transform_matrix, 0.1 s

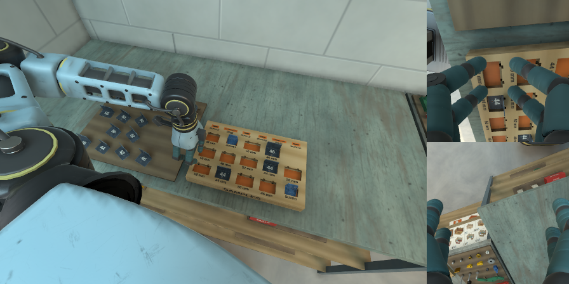R 332 -371 323, 0 0 -100, 0 100 0, 112, tips 19 -66 131, 19 66 131, -19 66 131, -19 -66 131. L 317 271 97, 1 -1 -100, 97 26 1, 23, tips 18 20 131, 19 -20 131, -19 -20 131, -19 20 131. Base. Head 36 56. Camera 110 42 601, 45 33 -83, 59 -81 0
right matrix: -1.000 0.000 -0.002 0.332 0.000 1.000 0.000 -0.371 0.002 0.000 -1.000 0.323; gripper: 0.112; thumb: 0.019 -0.066 0.131; index: 0.019 0.066 0.131; middle: -0.019 0.066 0.131; ring: -0.019 -0.066 0.131
left matrix: -0.255 0.967 0.014 0.317 0.967 0.255 -0.010 0.271 -0.013 0.011 -1.000 0.097; gripper: 0.023; thumb: 0.018 0.020 0.131; index: 0.019 -0.020 0.131; middle: -0.019 -0.020 0.131; ring: -0.019 0.020 0.131
base: 0.000 0.000 0.000
head: 0.628 0.976

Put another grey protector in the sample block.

right matrix: -1.000 0.000 -0.003 0.332 0.000 1.000 -0.002 -0.371 0.003 -0.002 -1.000 0.323
left matrix: -0.187 0.982 0.037 0.288 0.982 0.187 0.000 0.335 -0.007 0.036 -0.999 0.097; index: 0.019 -0.020 0.130; middle: -0.019 -0.019 0.130
